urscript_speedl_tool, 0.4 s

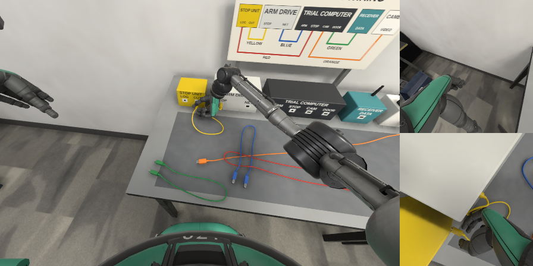R -12 486 493, -84 51 19, 49 86 -16, 21, tips 15 29 125, 24 65 125, 6 64 125, -10 40 64, -21 39 59. L -404 288 302, 33 95 3, 70 -21 -68, 96, tips 15 12 123, 21 -106 124, 4 -106 125, -13 -107 122, -28 -104 102. Base. Head 0 49. Camera 527, 0 80 59, 100 0 0

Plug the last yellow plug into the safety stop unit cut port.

speedl(in_tool([0.000, 0.000, 0.000, 0.00, 0.00, 0.00]), a=5) # right
rq_move(230) # right
set_thumb([0.000, 0.017, -0.001]) # right
set_index([0.000, -0.017, 0.000]) # right
set_middle([0.000, -0.010, 0.000]) # right
set_ring([0.000, 0.000, 0.003]) # right
set_little([0.000, 0.000, 0.000]) # right
speedl(in_tool([0.000, 0.000, 0.000, 0.00, 0.00, 0.00]), a=5) # left
rq_move(0) # left
set_thumb([0.000, 0.000, 0.000]) # left
set_index([0.000, 0.000, 0.000]) # left
set_middle([0.000, 0.000, 0.000]) # left
set_ring([0.000, 0.000, 0.000]) # left
set_little([0.000, 0.000, 0.000]) # left
set_base([0.000, 0.000, 0.000])
set_head([0.00, 0.00])
